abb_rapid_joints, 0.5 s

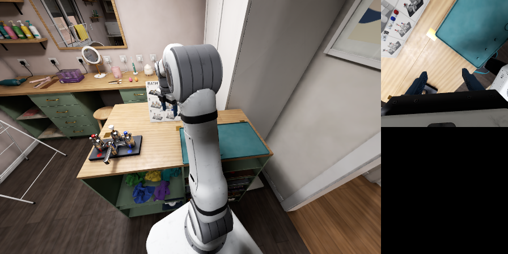R joints 11 18 94 0 69 60, 564 -98 232, -1 0 -100, -95 -32 1, 80. Torso joints 480. Base. Head -31 43. Camera -5 107 657, 63 -38 -68, -51 -86 0
MoveAbsJ [10.9,17.9,94.3,-0.2,68.6,60.4], vmax, fine, tool0;
g_MoveTo 79.7;
Set_torso [480.0];
Set_base [0.0,0.0,0.0];
Set_head [-30.9,42.7];

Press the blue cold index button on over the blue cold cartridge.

MoveAbsJ [11.2,17.8,94.2,0.0,68.6,60.4], vmax, fine, tool0;
Set_base [-0.1,-0.1,0.0];
Set_head [-30.8,42.7];
